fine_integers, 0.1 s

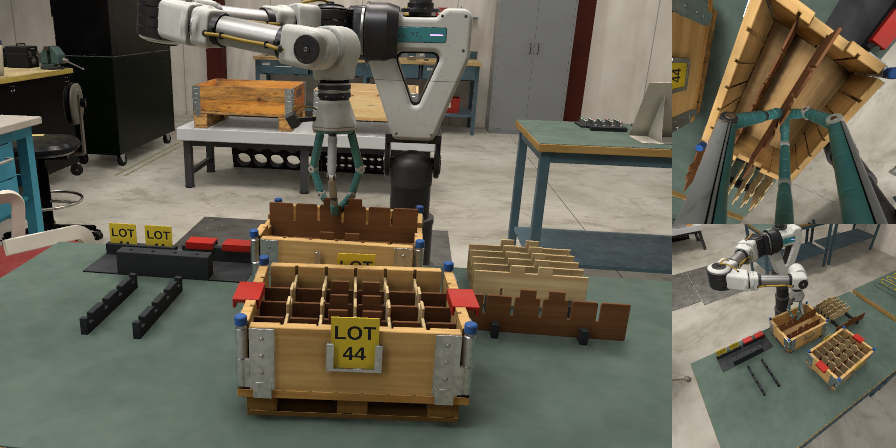R 379 -142 163, 4 4 -100, -100 -1 -4, 1, tips 0 -8 200, 5 4 199, -4 4 199. Base. Camera 1520 -5 507, -94 -11 -31, -13 99 2
37921,-14244,16333,-21926,21721,-65,102,0,-842,19956,478,412,19868,-443,404,19929,0,0,0

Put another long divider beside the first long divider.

38000,-14245,13025,-21899,21703,33,0,0,148,19606,-417,-226,19489,486,-293,19500,-7,-1,0
